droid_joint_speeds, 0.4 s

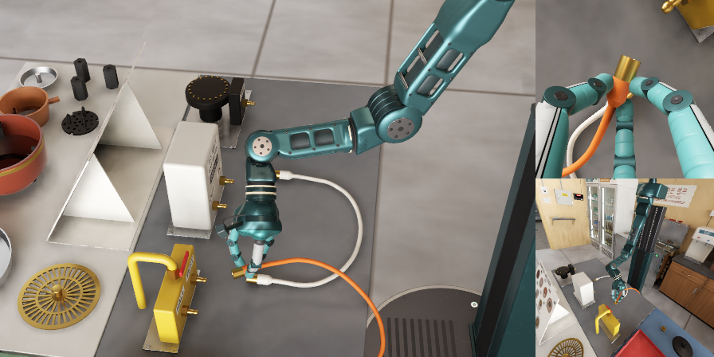R joints -13 22 66 49 -80 78, 514 206 879, 19 18 -96, 27 -95 -13, 18, tips 0 -21 157, 12 7 156, -14 8 156. Torso joints 807. Base. Camera 363 1191 2070, 8 -72 -69, -100 -8 -3

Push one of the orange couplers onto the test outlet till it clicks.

[0.03, -0.04, 0.19, 0.03, -0.12, 0.15, 0.98, 0.000, 0.000, 0.000, 0.000, 0.000, 0.000, 0.000, 0.000, 0.000, 0.000, 0.000, 0.000, 0.000]
